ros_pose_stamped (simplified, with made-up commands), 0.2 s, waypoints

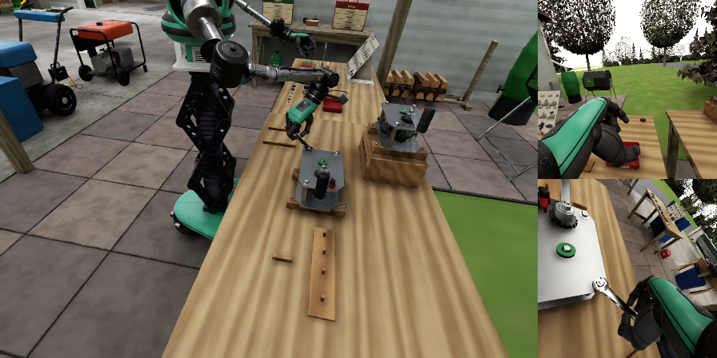R 357 -396 967, 2 11 -99, -84 -54 -8, 4, tips 18 33 107, 18 61 108, 6 44 74, -10 41 66, -21 39 59. L 471 247 1099, 43 -54 -72, -90 -20 -39, 29, tips 15 -16 124, 15 -77 125, 6 -44 75, -10 -40 66, -21 -39 60. Base. Camera 207 -1237 1447, 5 78 -62, 100 -2 5
right_pose: {position: {x: 0.3574, y: -0.3964, z: 0.9674}, orientation: {x: -0.877, y: 0.477, z: 0.017, w: 0.056}}
right_gripper: {position: 0.0040}
right_thumb: {thumb_x: 0.0179, thumb_y: 0.0333, thumb_z: 0.1066}
right_index: {index_x: 0.0180, index_y: 0.0608, index_z: 0.1077}
right_middle: {middle_x: 0.0064, middle_y: 0.0438, middle_z: 0.0737}
right_ring: {ring_x: -0.0097, ring_y: 0.0406, ring_z: 0.0655}
right_little: {little_x: -0.0212, little_y: 0.0394, little_z: 0.0593}
left_pose: {position: {x: 0.4708, y: 0.2472, z: 1.0989}, orientation: {x: 0.681, y: -0.631, z: 0.367, w: 0.055}}
left_gripper: {position: 0.0289}
left_thumb: {thumb_x: 0.0151, thumb_y: -0.0165, thumb_z: 0.1242}
left_index: {index_x: 0.0150, index_y: -0.0769, index_z: 0.1250}
left_middle: {middle_x: 0.0059, middle_y: -0.0438, middle_z: 0.0746}
left_ring: {ring_x: -0.0099, ring_y: -0.0400, ring_z: 0.0662}
left_little: {little_x: -0.0214, little_y: -0.0389, little_z: 0.0599}
base: {forward: 0.0000, left: 0.0000, turn_left: 0.000}

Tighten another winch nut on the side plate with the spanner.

right_pose: {position: {x: 0.3592, y: -0.3952, z: 0.9674}, orientation: {x: -0.878, y: 0.475, z: 0.017, w: 0.057}}
right_gripper: {position: 0.0014}
right_index: {index_x: 0.0191, index_y: 0.0566, index_z: 0.1055}
right_middle: {middle_x: 0.0063, middle_y: 0.0440, middle_z: 0.0732}
right_ring: {ring_x: -0.0097, ring_y: 0.0407, ring_z: 0.0648}
right_little: {little_x: -0.0211, little_y: 0.0395, little_z: 0.0593}
left_pose: {position: {x: 0.4710, y: 0.2210, z: 1.0808}, orientation: {x: 0.695, y: -0.607, z: 0.376, w: 0.078}}
left_gripper: {position: 0.0288}
left_thumb: {thumb_x: 0.0146, thumb_y: -0.0168, thumb_z: 0.1240}
left_index: {index_x: 0.0154, index_y: -0.0773, index_z: 0.1253}
left_middle: {middle_x: 0.0063, middle_y: -0.0438, middle_z: 0.0745}
left_ring: {ring_x: -0.0099, ring_y: -0.0404, ring_z: 0.0658}
left_little: {little_x: -0.0204, little_y: -0.0389, little_z: 0.0599}
